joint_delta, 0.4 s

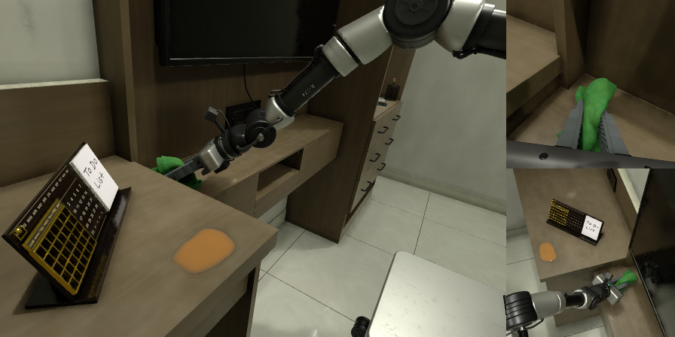R joints -1 75 12 68 144 15 14, 813 170 733, 73 33 -60, 41 -91 0, 23. Torso joints 155. Camera 283 644 1095, 47 -78 -42, -83 -55 10

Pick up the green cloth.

R506437499560500500503489
